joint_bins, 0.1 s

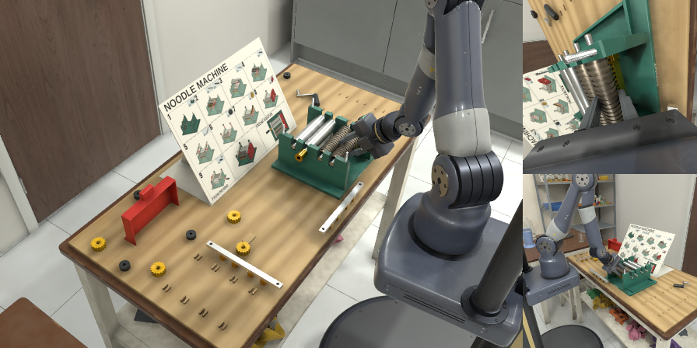R joints 48 41 128 127 35 -77, 377 -200 854, 67 -6 -74, -74 7 -67, 33. Torso joints 505. Base. Camera 46 876 1791, 35 -63 -69, -87 -50 1

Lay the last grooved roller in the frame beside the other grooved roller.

127 128 128 129 128 128 3 128 128 128 128
